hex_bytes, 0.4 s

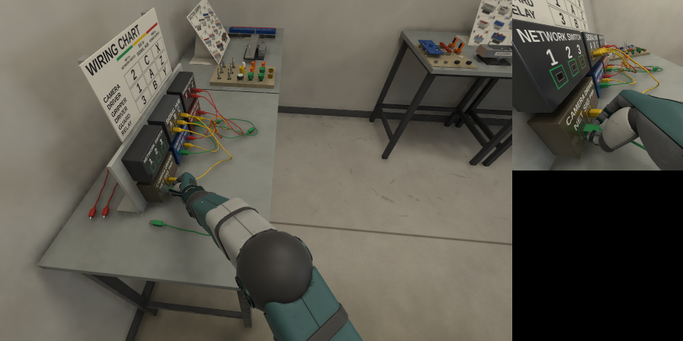R -288 648 486, -78 61 14, 22 5 98, 2, tips 14 36 123, 16 59 125, 7 45 63. Base. Head 53 49. Camera 698, 0 75 66, 100 0 0

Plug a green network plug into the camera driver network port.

81480081F8137F77F8FF9800800800800800800800800800800800800800800
